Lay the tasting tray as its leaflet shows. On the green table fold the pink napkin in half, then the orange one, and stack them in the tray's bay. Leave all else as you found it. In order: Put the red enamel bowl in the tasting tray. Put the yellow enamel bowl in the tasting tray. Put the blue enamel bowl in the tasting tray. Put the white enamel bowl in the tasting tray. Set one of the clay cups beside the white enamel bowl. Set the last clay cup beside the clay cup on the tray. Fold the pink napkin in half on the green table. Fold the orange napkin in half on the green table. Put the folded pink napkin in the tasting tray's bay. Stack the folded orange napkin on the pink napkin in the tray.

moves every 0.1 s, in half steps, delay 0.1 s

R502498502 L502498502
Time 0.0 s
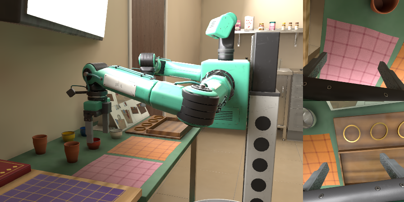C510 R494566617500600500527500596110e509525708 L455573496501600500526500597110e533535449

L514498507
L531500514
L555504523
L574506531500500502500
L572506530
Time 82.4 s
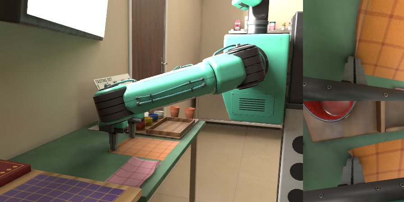C510 R477602592500600500594500467002e543534656 L461603548500600500594500467002e476536457

R514456495 L514456495
R524452493500500502500 L522452493502500502500
R532450491502500504500 L532450489502500504500e497474484
R545448486504500510500 L547448484502500508500
R559450480505500514500 L561450480504500512500
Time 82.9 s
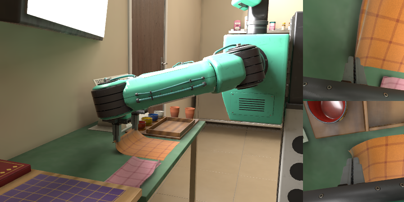C510 R482590591498600501594502467002e544529659 L465591546498600501594502467002e475531453

R575458475505500516500 L575458473505500516500
R587468469507500516500 L587470469505500518500
R593484468507500520500 L593486468507500520500
R595502468507500520500 L595504468507500520500
R589520470507500520500 L587518471507500520500
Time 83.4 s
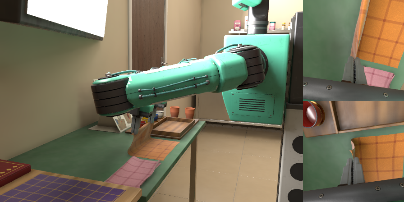C510 R502581584483598506593518467002e549526665 L485582539483598506593519467002e477528445

R579530473507500522500 L579530473507500522500
R563536477507500522500 L563538477507500522500e506534508
R549540482509500520500 L551540482507500520500
R537540487509500518500 L538538489505500518500
R528536491507500518500 L528536491505500518500
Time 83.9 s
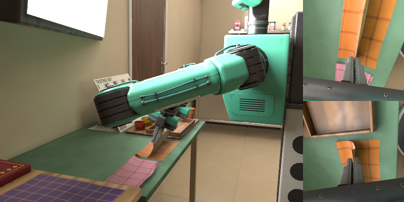C510 R520589577464592513587538469002e548534662 L504590533464592513587538470002e479536445

R520532493505500516500 L520532493505500516500
R516528495504500512500 L516528495505500514500
R510516498502500508500 L508516498
hold
hold
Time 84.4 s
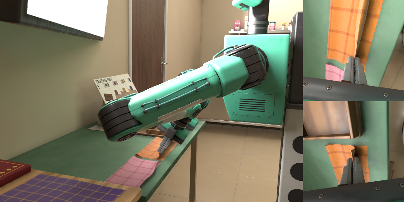C510 R525597576453587517582550471002e548541658 L509598531453587517582550471002e481545447

hold
R504498500500500500512 L504498500500500500512
R508498498500500498500 L508500498500500498500
R518502493495500484500 L520502493495500486500
R528506491491500472500 L528506491491500472500
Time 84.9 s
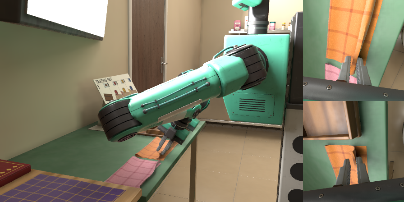C510 R526597576453587516582549471014e548542658 L509598531453587516582549471014e481545447

R534512489489500466500 L534510489489500464500
R536514489487500465500 L536514489487500465500
R537512487487500463500 L540512488487500465500
R536504489489500466500e510498510 L538504489489500466500e500490494
R528482491491500474500e502486508 L528480491491500474500
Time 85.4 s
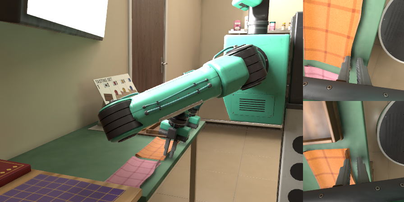C510 R534600573481598507592520467014e551543661 L518601528481598506592520468014e481544445

R516460491493500482500 L516460491495502482500
R493456482 L495454484498500490500
R471466467 L475460471
R446480448500500498500 L450476452
R431492433 L431492435
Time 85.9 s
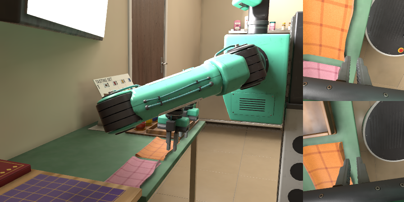C510 R534592568495600502594505467014e547539659 L519593524495600502594505467014e481537439

R425498425500500498500 L423498427498500498500
R423498425498500498513 L423498427498500498513
R423496429 L425498431
R423496429498500500500 L425498431500500498500
R425496427 L425498429
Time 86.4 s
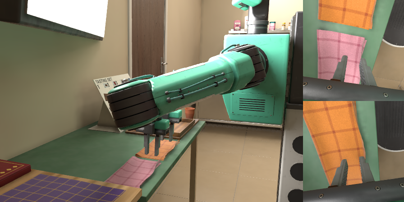C510 R514591549498600501594502467027e532539639 L499592506497600501594503467027e494527413

R423496427500500500500 L423498427
R423498427500500500500 L423498429498500500500
R423498429498500500500 L425496431
R427498431498500500500 L427496433
R434496439498500500500 L436496439500500498500e521480481
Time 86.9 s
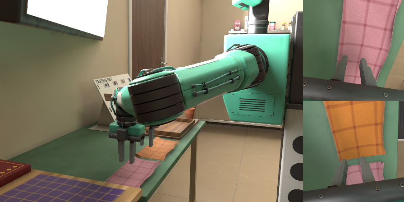C510 R493591530500600501594501467027e523537617 L478592486499600501594501467027e506521399

R450496454 L450498452
R465498469 L467498469
R483498485 L485498487
hold
hold
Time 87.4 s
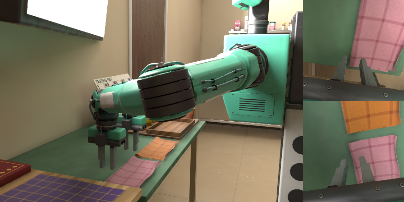C510 R481591518500600500594500467027e519535603 L466592475500600501594500467027e510518395

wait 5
L504498502
hold
hold
hold
R504512502 L502510496
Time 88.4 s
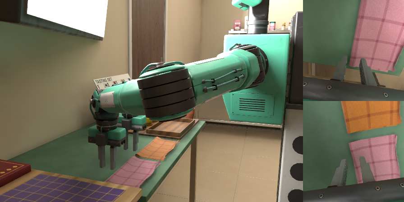C510 R481591518500600500594500467027e519535603 L466592475500600501594500467027e510518395

R508528502 L502526492
R510540504500502500500 L504540490498502500500
R510544504 L504544490
R508540502 L504538494
R504526502500500500493 L502526500500500502493
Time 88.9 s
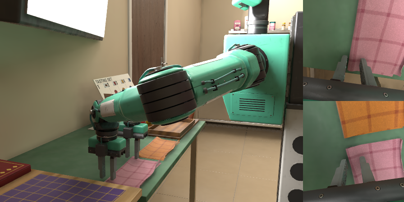C510 R483600519500600500594500466027e520539604 L467601473500600500594500466027e511519395

R504512500 L504512502
R504502500500500500493 L506504500500500500492
R506502500 L506504500
R506502500500500500495 L506504500502500500495
L508504498
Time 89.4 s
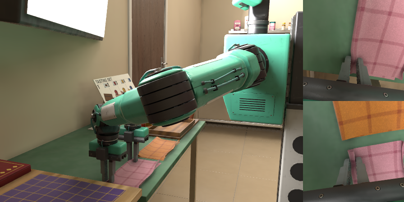C510 R483602519500600500594500466009e521541603 L467603473500600500594500466007e510520395

R508502500 L510504498
L510504498
R508502500 L510504498
R508502500 L510504498
L508504498498500498495
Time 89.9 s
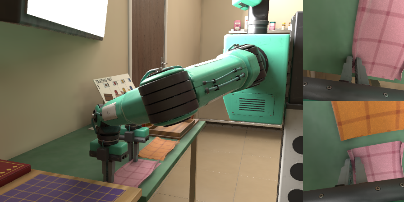C510 R484602519500600500594500466009e521541603 L467603473499600501594501466007e511520395

hold
hold
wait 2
R512482498 L514486495
R518460495 L520464493
R522434493 L524434493
